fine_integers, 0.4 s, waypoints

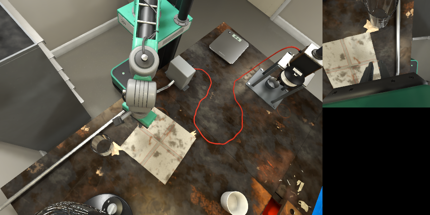R 514 441 925, 0 -1 -100, 15 -99 1, 21. Camera 657 576 1579, -36 -17 -92, -70 69 15
51375,44116,92483,31265,2339,-54,2076

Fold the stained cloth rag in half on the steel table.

51428,44278,86672,31306,2438,35,2076
